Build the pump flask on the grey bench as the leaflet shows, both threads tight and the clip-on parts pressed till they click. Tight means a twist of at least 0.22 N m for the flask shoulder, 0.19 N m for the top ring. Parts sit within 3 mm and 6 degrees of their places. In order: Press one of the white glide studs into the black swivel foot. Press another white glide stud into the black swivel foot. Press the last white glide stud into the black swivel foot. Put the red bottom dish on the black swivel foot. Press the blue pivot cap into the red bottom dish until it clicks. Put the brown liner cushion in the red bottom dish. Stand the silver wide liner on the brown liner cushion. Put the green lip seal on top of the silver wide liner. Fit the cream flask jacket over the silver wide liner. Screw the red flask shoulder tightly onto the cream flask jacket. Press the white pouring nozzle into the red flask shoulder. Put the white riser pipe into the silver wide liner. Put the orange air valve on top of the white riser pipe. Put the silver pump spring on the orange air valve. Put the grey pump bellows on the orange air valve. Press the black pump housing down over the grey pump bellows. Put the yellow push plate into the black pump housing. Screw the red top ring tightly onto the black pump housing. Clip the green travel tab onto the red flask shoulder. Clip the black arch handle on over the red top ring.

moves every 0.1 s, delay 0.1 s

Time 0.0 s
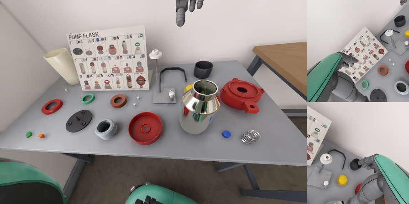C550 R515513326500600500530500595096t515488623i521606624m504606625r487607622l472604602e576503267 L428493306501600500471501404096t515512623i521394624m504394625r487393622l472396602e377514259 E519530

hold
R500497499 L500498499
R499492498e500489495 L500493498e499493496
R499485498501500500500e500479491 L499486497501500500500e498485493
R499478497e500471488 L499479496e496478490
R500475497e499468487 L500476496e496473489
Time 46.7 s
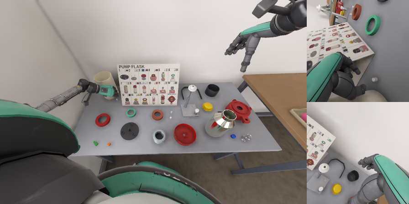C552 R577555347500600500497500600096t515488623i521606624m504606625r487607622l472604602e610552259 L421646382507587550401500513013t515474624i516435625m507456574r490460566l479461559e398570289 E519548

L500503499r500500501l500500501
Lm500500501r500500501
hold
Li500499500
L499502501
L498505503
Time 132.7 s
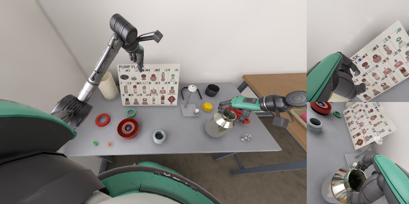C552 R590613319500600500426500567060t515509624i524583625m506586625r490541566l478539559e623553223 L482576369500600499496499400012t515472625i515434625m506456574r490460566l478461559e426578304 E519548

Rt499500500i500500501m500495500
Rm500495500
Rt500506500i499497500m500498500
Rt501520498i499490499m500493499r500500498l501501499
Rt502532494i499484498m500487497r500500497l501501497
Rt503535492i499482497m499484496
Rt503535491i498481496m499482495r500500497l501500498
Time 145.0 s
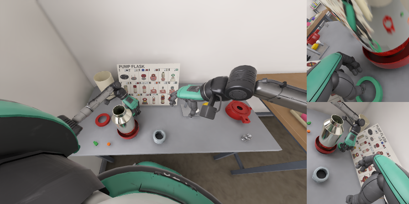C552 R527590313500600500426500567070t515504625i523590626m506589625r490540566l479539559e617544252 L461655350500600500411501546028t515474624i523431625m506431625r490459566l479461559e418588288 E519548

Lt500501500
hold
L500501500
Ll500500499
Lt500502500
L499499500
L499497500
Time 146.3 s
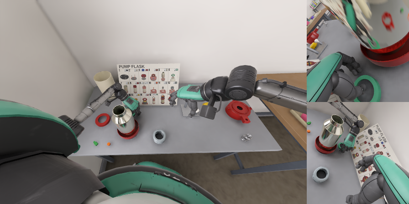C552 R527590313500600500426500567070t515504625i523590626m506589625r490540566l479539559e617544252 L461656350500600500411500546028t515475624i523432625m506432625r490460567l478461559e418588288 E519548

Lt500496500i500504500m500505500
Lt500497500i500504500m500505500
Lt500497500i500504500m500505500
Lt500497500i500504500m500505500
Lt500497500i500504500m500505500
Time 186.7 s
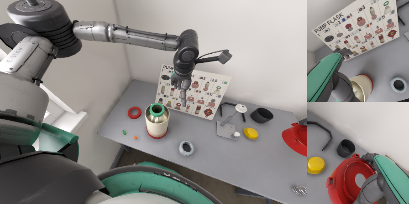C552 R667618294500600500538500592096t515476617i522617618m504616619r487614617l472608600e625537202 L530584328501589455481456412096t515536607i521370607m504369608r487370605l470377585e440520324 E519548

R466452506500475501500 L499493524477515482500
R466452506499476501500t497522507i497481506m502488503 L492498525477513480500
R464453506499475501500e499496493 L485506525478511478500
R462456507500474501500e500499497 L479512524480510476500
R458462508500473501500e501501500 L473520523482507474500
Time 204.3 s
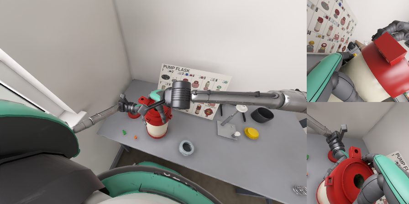C552 R501600320499600501471499596096t515475617i521614619m504614621r487611619l472607600e593542278 L499623325562499421421500438096t515517620i521387620m504388623r487389619l472394601e414589283 E519548

R500504502500549500500e461513520
R500504502500549500500e457508519
R501504502500549499500e456510516
R501505501500548499500t497512504m501486503r502491503e456509513
R501505501500546499500e460505511
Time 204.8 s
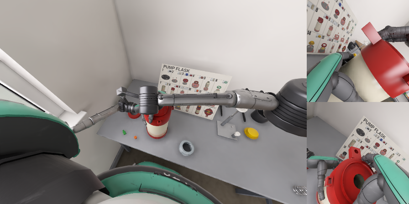C552 R501600321500600502551499586096t515475617i521614619m504614621r487611619l472607600e573546286 L499623325562499422422500438096t515517620i521387620m504388623r487389619l472394601e414589283 E519548

R501505500500539499500e467504507
R501505500499530499500e474501505 Li499502501m502507501r501504501l500499500
R501505500499520500500i498478507r501489503e484498503
R500504500
Rt500508504i499489504m500493502r501495502 Lm500507502l500502501
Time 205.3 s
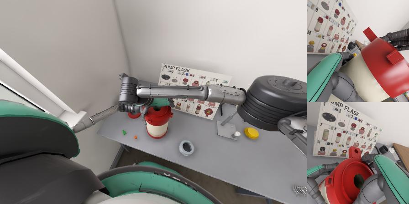C552 R502600321501600502584498555096t515475617i521615619m504614621r487611619l472607600e563545288 L499623325562499421421500438096t515517620i520387620m505388623r488389619l472393601e414589283 E519548

Rt499500500i501500500m501500500r501500500
Rt500500499i500501499m500501499r500501499l500501499
Rt500499499i500501499m500502499r500502499l500502498 Lt500496501r500503501l500499499
Rt500498498i500501498m500501498r500502499l500503498
Rt500497498i501501498m500502498r501502498l500503498
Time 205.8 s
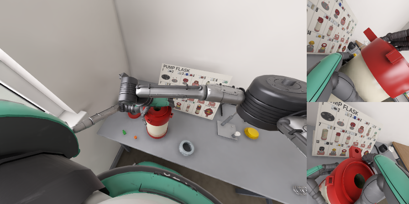C552 R502600321501600501584498555096t515472615i521618617m504617619r487614618l472609599e563546288 L499623325562499422422500438096t515517620i520387620m505388623r487389619l472394601e414589283 E519548

Rt500493494i501508493m500507494r501508493l500509492
Rt497491489i500513489m500510491r500516487l499512489
Rt498493490i500512490m500510492
R500500500t500497495i500505496m500507495
Rt501500500i500500501l499504495
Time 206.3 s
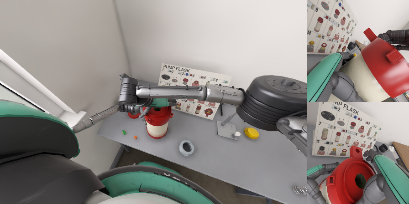C552 R502601321501600501584498555096t513463605i521631605m504629609r487630605l471621588e563546288 L499623324562499422422500438096t515517620i520387620m505388623r487389619l472394600e414589282 E519548

Rt502500501l499504495
hold
hold
R500495500t500501501
R500488500e500488502
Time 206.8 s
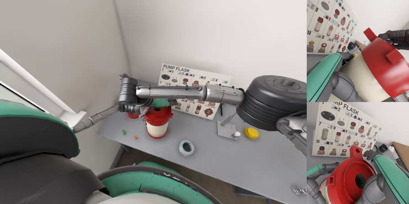C552 R502600321501600501584498555096t515463606i521630607m504630608r487631604l470624585e563546288 L499623324562499422422500438096t515517620i520387620m505388623r487389619l472394600e414589282 E519548

R500484500e500483503
R500484499e500483502
R500489499500496500500e503488501 Lt499496501i501502501m500506501
R499493499500488500500
R499498499500478500500e515486499
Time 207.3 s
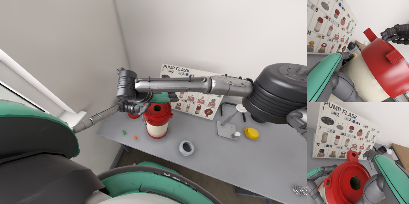C552 R502595321501600501582498558096t515464606i521630607m504630608r487631604l470624585e563539289 L499623324562499422422500438096t515517620i521387620m505388623r487389619l472394600e414589283 E519548

R498499499501467500500e522474497
R499499498501459500500
R499499497500455500500
R500499497500453500500
R501499497500452500500
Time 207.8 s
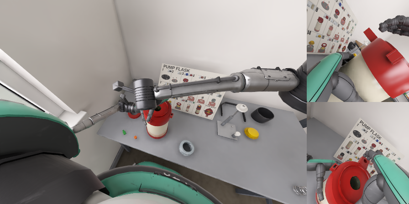C552 R501594320500600501524499597096t515464606i521630607m504630608r487631604l470624585e579530286 L499623324562499422422500438096t515517620i521387620m505388623r487389619l472394600e414589283 E519548

R502499497501451500500
R502500497501451501500e540494477
R502500498500451501500
R503500498500452500500
R503500500500454500500
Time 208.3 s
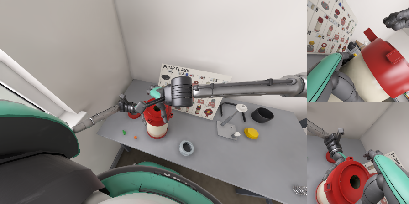C552 R501595319499600501450499587096t515464606i521630607m504630608r487631604l470624585e594527278 L499623325562499422422500438096t515517620i521387620m505388623r487389619l472394600e414589283 E519548

R503499500500458501500
R503499502500462501500
R503499502500463501500
R502500502500463501500
R502500502499462501500
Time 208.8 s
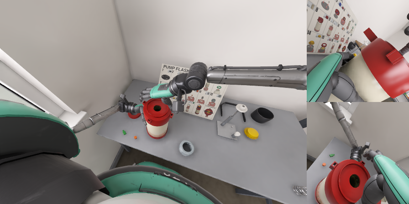C552 R503595319499600500404499528096t515464606i521630607m504630608r487631604l470624585e599528274 L499623325562499422422500438096t515517620i521387620m505388623r487389619l472394600e414589283 E519548

R502501502499457500500
R502500502500454500500
R501500502500455500500
R501500502500460500500
R500501502500468500500
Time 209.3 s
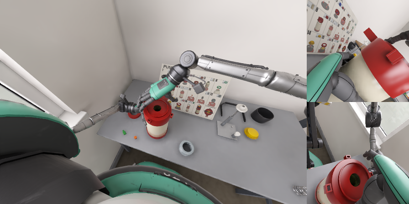C552 R503594320498600498407497462096t515464606i521630607m504630608r487631604l470624585e591539279 L499623324562499422422500438096t515517620i521387620m505388623r487389619l472394600e414589283 E519548

R500503501500478499500
R500508501500489499500
R501514500e495504502
R501517500e499504500
R500513500
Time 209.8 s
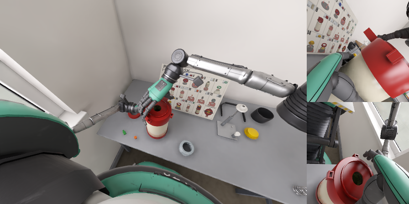C552 R504599320499600498421497439096t515464606i521630607m504630608r487631604l470624585e582542283 L499623324562499422422500438096t515517620i521387620m505388623r487389619l472394600e414589283 E519548

R500507500
Rt500504504i500495504m500495504r500496504l501495505
R500500499t500505505i500494505r500495504l502495506
Rm500495504r500495504l501495506
Rt500503503i500495504m500495504r500495504l501495505
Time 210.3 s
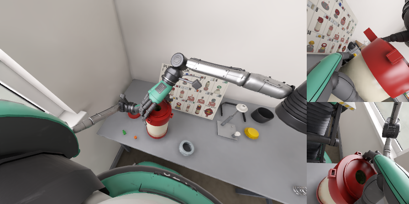C552 R504601320499600498420498440096t515468611i521625611m504625612r487626608l471618591e582543283 L499623324562499422422500438096t515517620i521387620m505388623r487389619l472394600e414589283 E519548

Rt500503502i500500499m500495504r500496504
Rt500503502i500501499m499500500r500496504l500495504
Rt500503502m500501499r500495504l500495504 Li499501500
Rt500503502r500494504l500495503
Rt500503502r500498501l500495504
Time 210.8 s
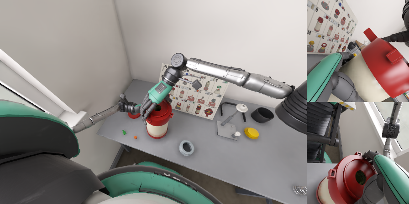C552 R504601320499600498420498440096t515473614i521626611m504625614r487620614l472610598e582543283 L499623324562499422422500438096t515517620i521387620m504388623r487389619l472394600e414589283 E519548

Rt500503502r500499500l500495504
Rt500503502l500495503
Rt500503502l500495503
R500500500500501500500t500503502l500501500
R500500500500507500500t500504502i500498501m500499501l500511491
R501500499500515500500i500497502m500498501
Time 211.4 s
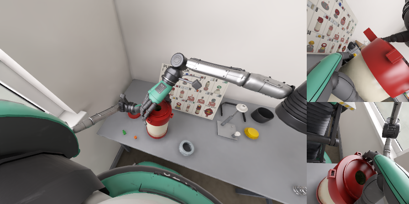C552 R504601320499600498420498440096t515477617i521626611m504625614r487621613l472606601e583543283 L499623324562499421421500438096t515517620i520387620m504388623r487389619l472394600e414589283 E519548

R501500499500526500500t501505501i500496502m500497501r500498501
R501500498500535500500t501506502i499496502m500497501l499504497e530492484
R500500498500542500500t500507502i499496502m500497501r500497501
R500500497500546500500t499507503i499496503m500496502
R499500497501545501500t499508503i500495503e521473487
